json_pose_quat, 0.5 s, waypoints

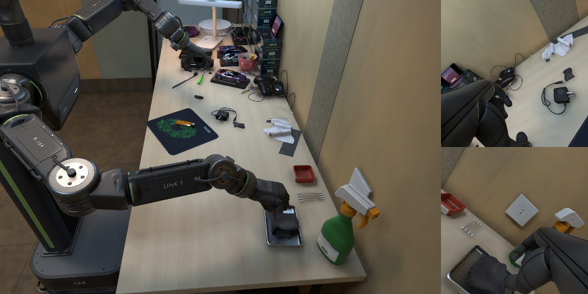R 718 -387 82, 31 -3 -95, 95 -10 31, 14, tips 12 21 105, 13 58 105, 6 37 62, -8 34 55, -18 32 50. L 532 205 173, 0 0 -100, -97 -24 0, 28, tips 13 -11 92, 13 -67 91, 5 -37 62, -8 -34 56, -18 -33 50. Camera 538 -867 696, 6 76 -64, 100 -7 0
{"right": {"position": [0.718, -0.387, 0.082], "rotation": [0.116, 0.734, 0.661, 0.106], "gripper": 0.014, "thumb": [0.012, 0.021, 0.105], "index": [0.013, 0.058, 0.105], "middle": [0.006, 0.037, 0.062], "ring": [-0.008, 0.034, 0.055], "little": [-0.018, 0.032, 0.050]}, "left": {"position": [0.532, 0.205, 0.173], "rotation": [0.002, 0.787, -0.617, -0.001], "gripper": 0.028, "thumb": [0.013, -0.011, 0.092], "index": [0.013, -0.067, 0.091], "middle": [0.005, -0.037, 0.062], "ring": [-0.008, -0.034, 0.056], "little": [-0.018, -0.033, 0.050]}}

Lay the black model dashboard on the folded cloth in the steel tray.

{"right": {"index": [0.012, 0.057, 0.105]}, "left": {"position": [0.514, 0.267, 0.086], "rotation": [-0.003, 0.943, -0.332, 0.001], "gripper": 0.025, "thumb": [0.013, -0.013, 0.090], "index": [0.014, -0.066, 0.091], "middle": [0.004, -0.037, 0.062], "ring": [-0.009, -0.034, 0.056]}}
